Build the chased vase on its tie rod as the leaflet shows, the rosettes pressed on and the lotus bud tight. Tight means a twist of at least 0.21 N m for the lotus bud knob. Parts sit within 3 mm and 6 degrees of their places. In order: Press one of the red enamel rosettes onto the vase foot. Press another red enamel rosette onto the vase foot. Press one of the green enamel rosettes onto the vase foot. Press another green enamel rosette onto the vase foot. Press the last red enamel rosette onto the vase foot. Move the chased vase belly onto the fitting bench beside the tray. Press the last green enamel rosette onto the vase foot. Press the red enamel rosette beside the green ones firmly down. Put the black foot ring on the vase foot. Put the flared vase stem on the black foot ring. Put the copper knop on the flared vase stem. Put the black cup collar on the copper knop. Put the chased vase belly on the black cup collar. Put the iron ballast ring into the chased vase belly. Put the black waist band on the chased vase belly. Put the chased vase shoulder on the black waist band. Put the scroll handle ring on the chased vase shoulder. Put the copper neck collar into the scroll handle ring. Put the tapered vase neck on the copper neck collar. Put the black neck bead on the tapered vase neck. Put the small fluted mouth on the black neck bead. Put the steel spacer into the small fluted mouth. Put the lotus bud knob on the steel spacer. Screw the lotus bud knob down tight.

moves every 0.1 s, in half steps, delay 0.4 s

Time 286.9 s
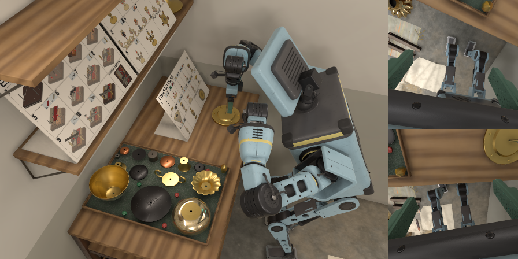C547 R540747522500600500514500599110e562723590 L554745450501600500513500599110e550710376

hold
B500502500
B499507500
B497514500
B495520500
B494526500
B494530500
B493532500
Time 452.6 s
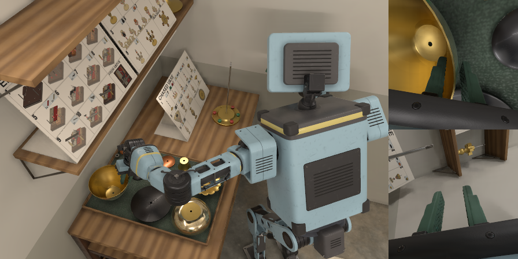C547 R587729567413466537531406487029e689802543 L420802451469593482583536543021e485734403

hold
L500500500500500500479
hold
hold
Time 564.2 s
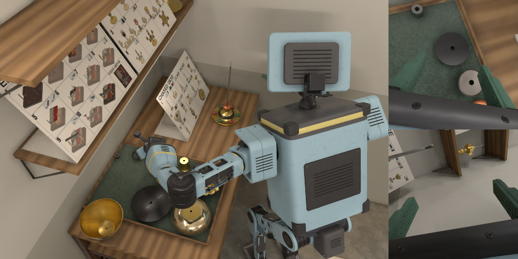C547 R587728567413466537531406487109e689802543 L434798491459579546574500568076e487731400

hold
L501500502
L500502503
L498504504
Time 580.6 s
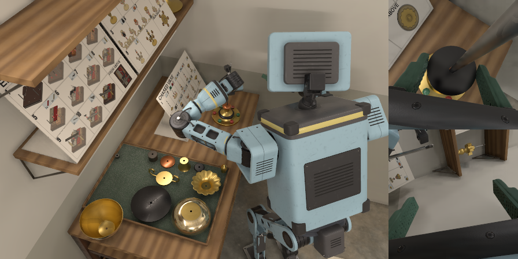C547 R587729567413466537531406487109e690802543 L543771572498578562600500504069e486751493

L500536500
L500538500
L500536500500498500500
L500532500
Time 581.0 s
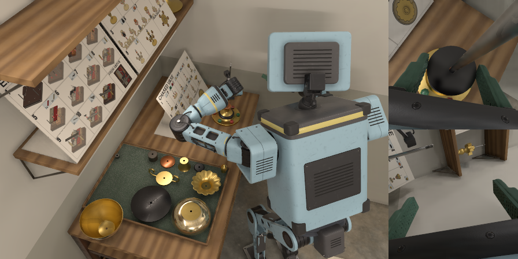C547 R587728567413466537531406487109e690802543 L542779572497579562600500506069e486756491

L500524500
L500518500
L500512500
L500506500
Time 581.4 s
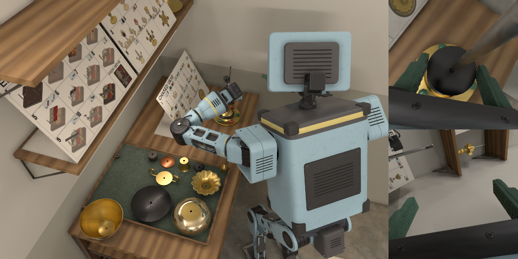C547 R587729567413466537531406487109e690802543 L543786572496579562600500507069e486759491

hold
hold
hold
hold
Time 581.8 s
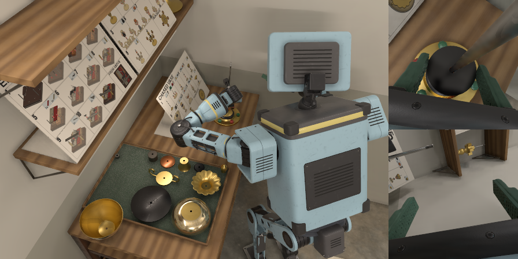C547 R587728567413466537531406487109e690802543 L543790572496579562600500507069e486761490

L500502500
hold
L500502500
L500502500
hold
L500502500
L500502500
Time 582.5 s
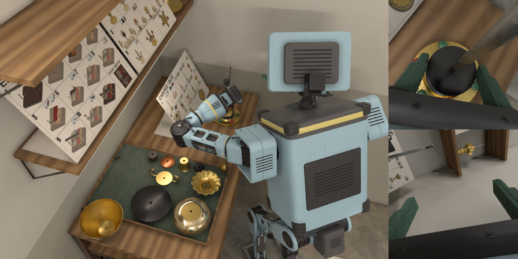C547 R587729567413466537531406487109e690802543 L543790572496579562600500507069e486761490

L500504500
hold
hold
L500500500500500500514
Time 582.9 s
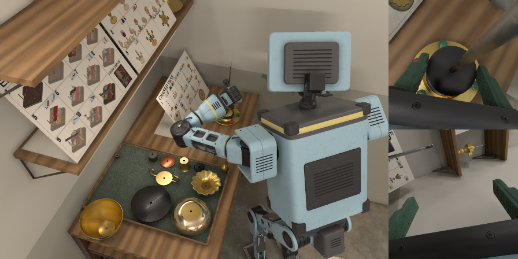C547 R587729567413466537531406487109e690802543 L543790572496579562600500507069e486762490

L500500500500500500511
hold
hold
L500498497
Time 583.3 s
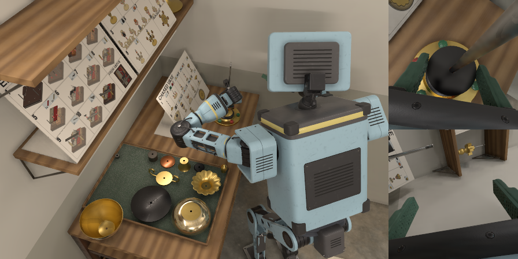C547 R587728567413466537531406487109e690802543 L543791572496579562600500507070e486762490

L501488492
L501474483
L499456472
L493444461500498500503
L483450451497496500500
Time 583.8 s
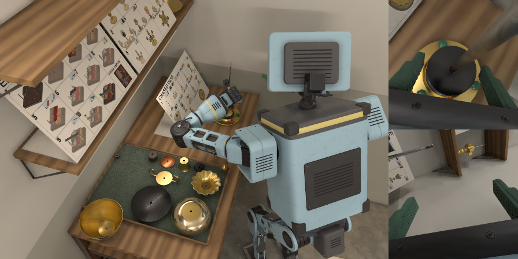C547 R587729567413466537531406487109e690802543 L543790571496579562600500507080e486761489

L475468442493496498493
L460486437487492498500
L446500436485488498493e470478439
L430508436483486496500
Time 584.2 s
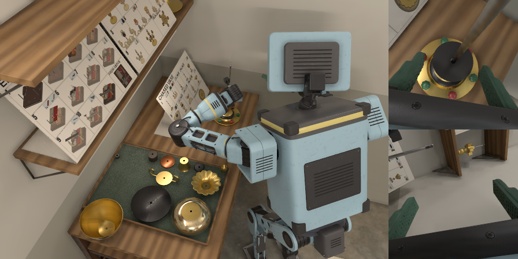C547 R587728567413466536531406487109e690802543 L542780564495578562600500508083e483757486

L419508435483486496497
L415508436482486497500
L413506438482486497497
L415506436482486497500
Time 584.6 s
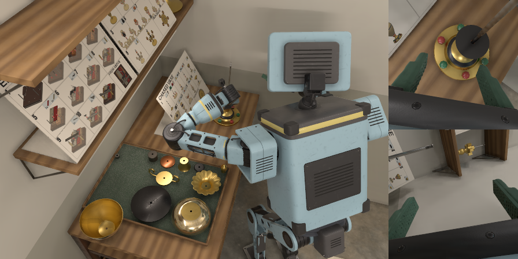C547 R587728567413466536531406487109e690801543 L534778552493583555599499514072e478754477

L421504434483486496497
L428502433488480495500
L432500432492474494497
L435498432496470493500
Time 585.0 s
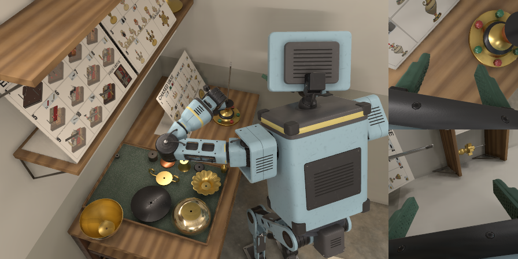C547 R587729567413466536531406487109e690801542 L513780536490590542597499525066e472748452

L435498432496468493497
L434498431495466491500e523468414
L435496429496466490496
L439496431498468491500e532474424
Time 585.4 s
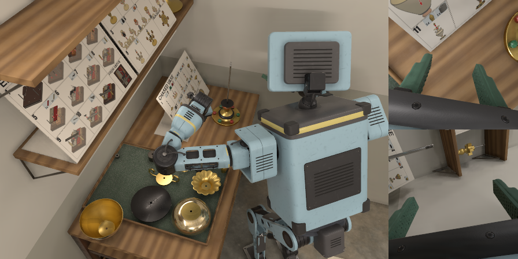C547 R587729567413466536531406487109e690801542 L498780521488594533591497541060e473741432

L441494432496468493497
L442496431495468491500
L442496428495468491497
L447498427496468493500
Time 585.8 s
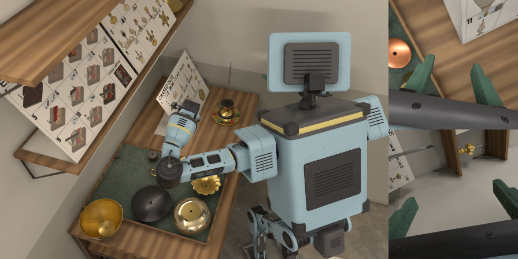C547 R587729567413466537531406487109e689802543 L486779508487595528580493560053e477735417

L450498424496468493497e534486451
L451500423495468491500
L455500425498468491500
L461500422502468493500
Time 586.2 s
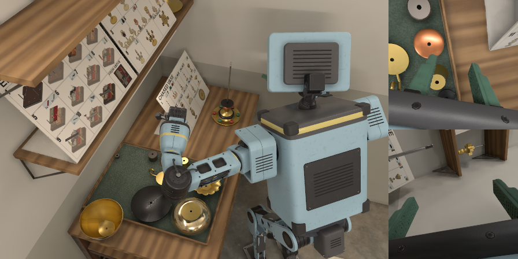C547 R587728567413466536531406487109e689802543 L473778493488597522562490578047e485729404

L463498421506468495496
L464500420508468493500e548498455
L466500418508468493500
L467498417508470493500
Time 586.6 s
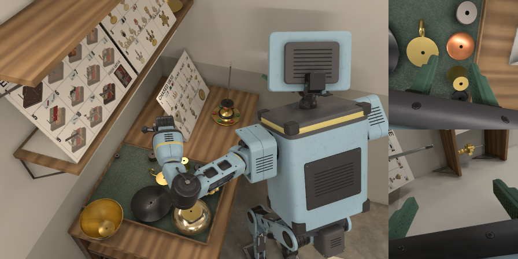C547 R587729567413466537531406487109e690801542 L461778474489598517538488592044e495725391

L467498414508470493496
L467498414508468493500e540508470
L467500414508468493500
L467502414508468493500
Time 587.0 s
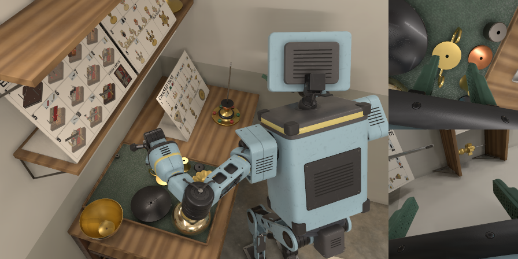C547 R587729567413466537531406487109e690801543 L454778456489597520514481597040e506725381

L467502414509468495496
L467502417509468495500
L466500416508468493500
L466500416508468493500e508512493
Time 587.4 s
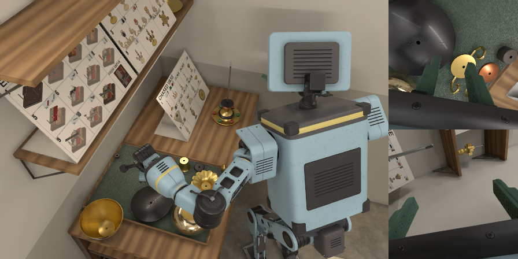C547 R587728567413466536531406487109e690801543 L447778438490597524490475596036e514726376

L463500415506468495500
L460506418507472499500
L458510422508476503503
L457518421507476505500
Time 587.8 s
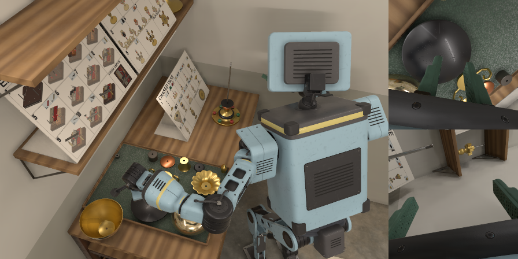C547 R587728567413466536531406487109e690801543 L441778422488596527469471590032e517727374

L455526422504478505494
L459528432504480505500
L465526445504484505500
L476518460503488503500
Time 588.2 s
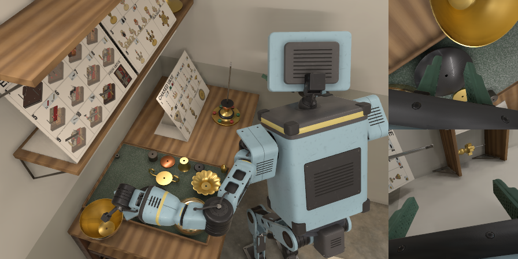C547 R587729567413466536531406487109e690801543 L431779402482594531449465578035e517731373

L483512475501492502500
L492506488500496503500
hold
hold
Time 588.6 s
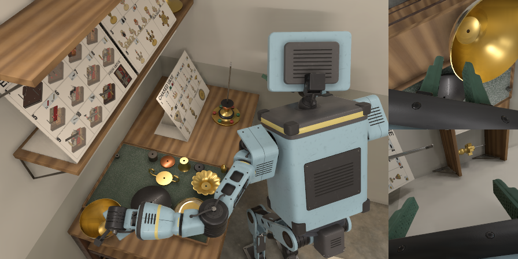C547 R587729567413466536531406487109e690801543 L423785388476592531439461569029e513736375

L500500500
hold
L498504501
L497508503
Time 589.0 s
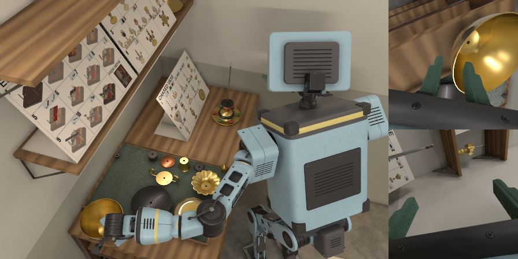C547 R587728567413466537531406487109e690801543 L421786385474591531438459567029e513736375

L495510504
L495510504
L497510503
L497510503500500500503
L497510505
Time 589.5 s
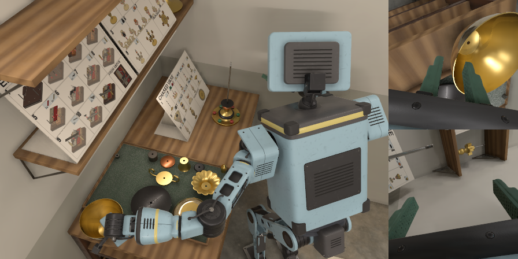C547 R587728567413466537531406487109e690801542 L421787386474591531438460567029e512737375

L497512505500500500495
L498512504
L497510503
L495510504
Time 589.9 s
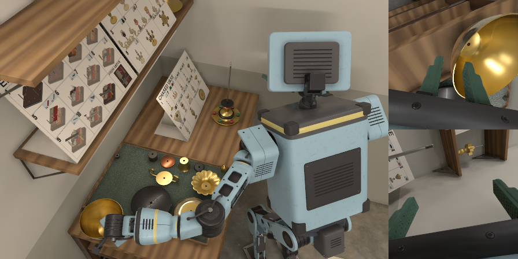C547 R587728567413466537531406487109e690801542 L420790386474591531438460567032e512738376

L495510504
L497510503499500498500
L497510503
L497512503
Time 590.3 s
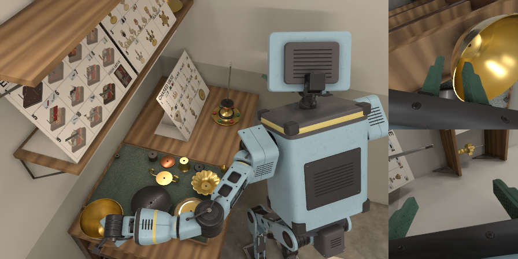C547 R587728567413466537531406487109e690801542 L420792387474591531438460567027e511739376

L497512503
L497510503500500500497
L497510503
L498510504
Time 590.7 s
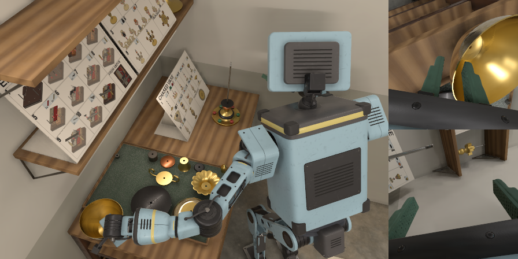C547 R587728567413466537531406487109e690801542 L419794388474592530438460568027e510740377

L497510505
L495510504
L497510503
L497510503
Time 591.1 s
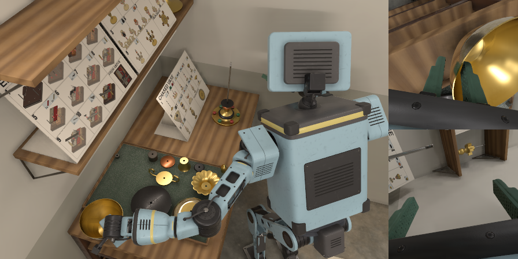C547 R587729567413466537531406487109e690801542 L418797389474592530438460568024e509741377

L497510503500500500503
L497510503
L498510504500500500496
L498512504
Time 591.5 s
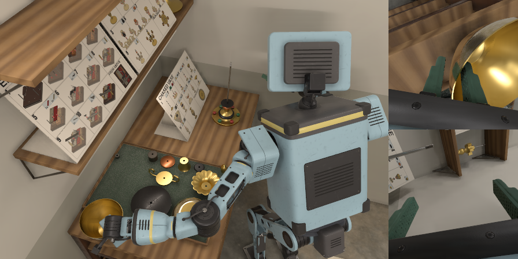C547 R587729567413466537531406487109e690801542 L417799389474592530438460568024e508742378

L497512503500500500496
L497510503
L495510504
L495510504
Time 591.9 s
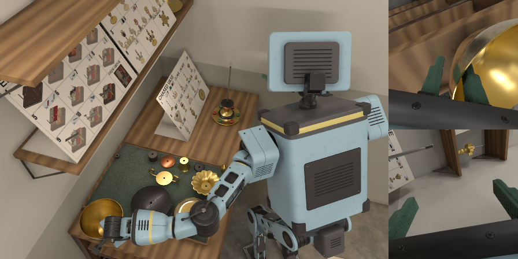C547 R587729567413466537531406487109e690801542 L417801390474592530438460568023e508743378

L497510503
L498510501
L498506501
hold
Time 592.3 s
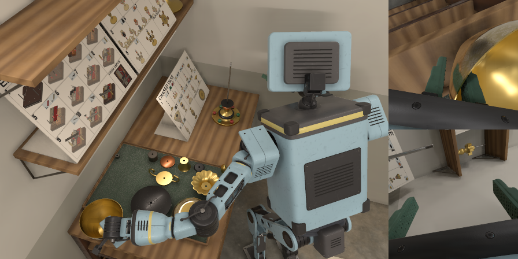C547 R587728567413466537531406487109e690801542 L416804391474592530438460568021e507744379

hold
L501500502500500500479
hold
hold
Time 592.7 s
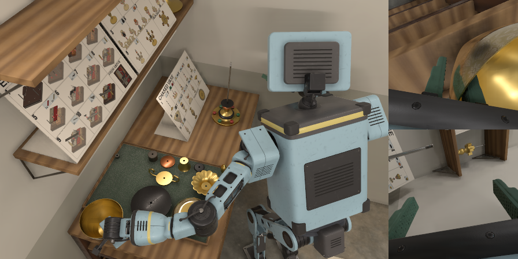C547 R587729567413466537531406487109e690801542 L416805391474592530438460568021e506745379

L500502497
hold
hold
hold
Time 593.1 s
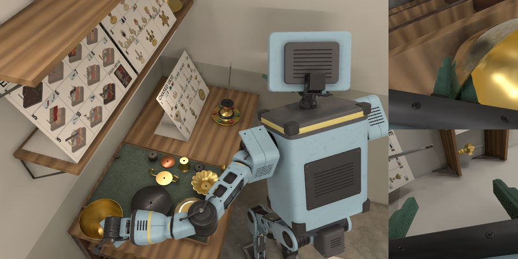C547 R587729567413466537531406487109e690801542 L416805392474592530438460568008e507745379

L500498497
L500494497
L500486500
L500480503
L501472504
L504468505
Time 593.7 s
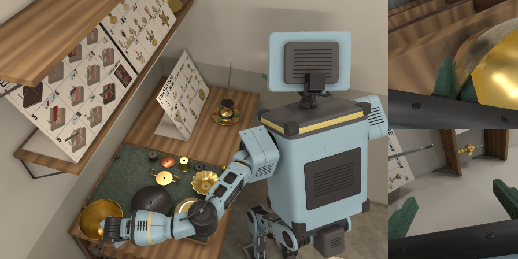C547 R587729567413466537531406487109e690801542 L416805391474592530438461568008e507745379

L504472505503500503500
L504476505
L504484505
L504488505
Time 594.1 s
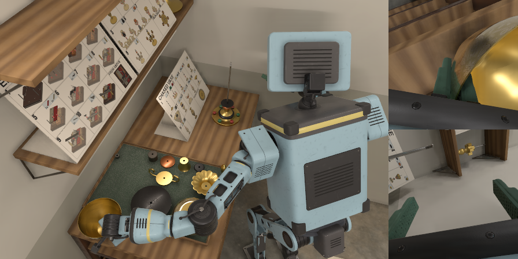C547 R587728567413466537531406487109e690801543 L416800392475592529438461568008e507742379

hold
hold
hold
L507488508503504503500
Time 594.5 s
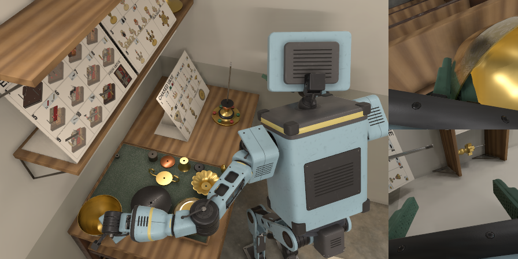C547 R587728567413466537531406487109e690801543 L417797393474592530438461568008e508741378

L517478517503508503500
L530468525501512502500
L538460534501518502500
L545452545504522502500
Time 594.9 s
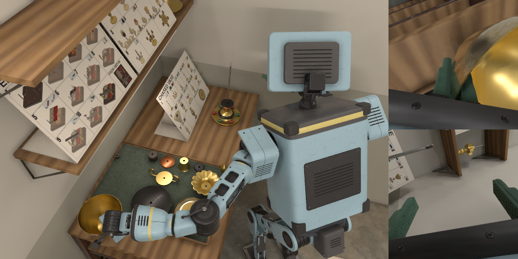C547 R587729567413466537531406487109e690801543 L417796393474592531439460568008e509740377

L549448553504524502500
L550452557501526502500
L549458558501526502500
L547464563504526502500
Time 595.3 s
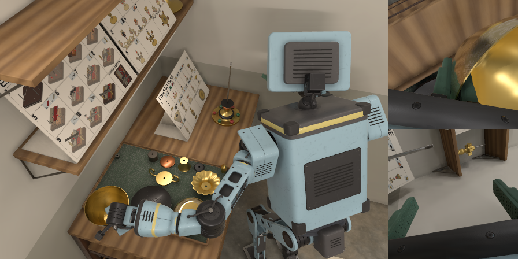C547 R587728567413466537531406487109e690801542 L425788401478591534448460575008e514737374

L547470565506526500500
L545472569506526500500e500502500
L544476571506528500500
L543478574506528500500
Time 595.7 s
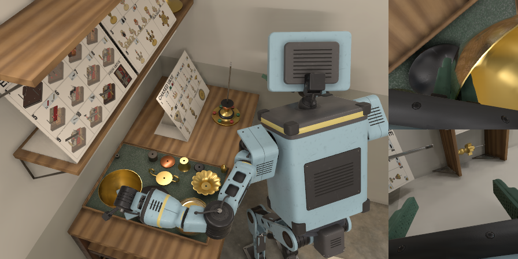C547 R587729567413466537531406487109e690801542 L436779413484591538464459584008e519733372

L543478576506526500500
L543480576504526502500
L542480578504526502500
L542480578504526499500e471504515
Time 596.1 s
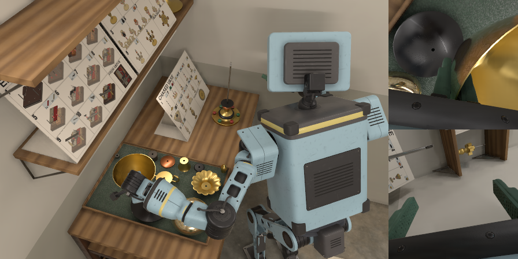C547 R587728567413466537531406487109e689802543 L445774429493590543482457588008e519733372

L542480578504528499500
L542480578506528500500
L542480578506526500500
L542476578506526500500
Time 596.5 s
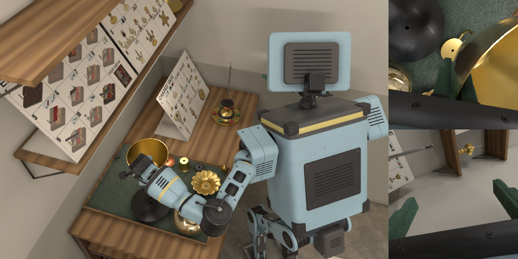C547 R587728567413466537531406487109e690802543 L455770446501590544500456590008e515733374

L542474575504524499500e458504531
L543474574504522499500
L543472574506518498500
L545470575506516498500
